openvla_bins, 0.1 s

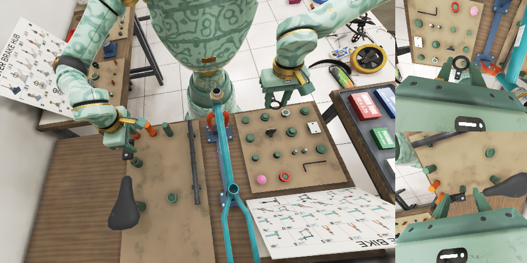R -209 30 587, 13 43 90, 10 89 -44, 54. L 243 -88 563, 14 55 82, -99 10 11, 39. Base. Camera 787, -13 -43 -90

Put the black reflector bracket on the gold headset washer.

128 128 128 128 128 128 125 112 121 123 126 127 127 66 128 128 128
